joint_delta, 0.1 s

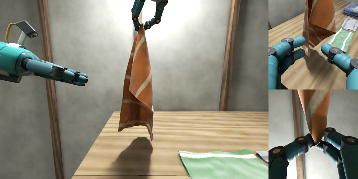R joints 122 58 -79 113 -122 68 170, 544 -30 1292, 88 23 -41, -25 97 0, 0, tips 0 -4 143, 12 6 145, -12 6 146. L joints 48 91 -42 129 -65 14 -115, 444 146 1108, 51 -80 -31, -84 -54 0, 26, tips 0 22 145, 12 -21 147, -12 -21 147. Torso joints 486. Base. Head 0 6. Camera 200 0 1106, 99 0 -11, 0 -100 0

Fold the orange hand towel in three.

R499513492473549445467500t500507496i500493497m500493497 L501497496498497501501501t500501500i500499500m500501500 T501 B500500500 E500501
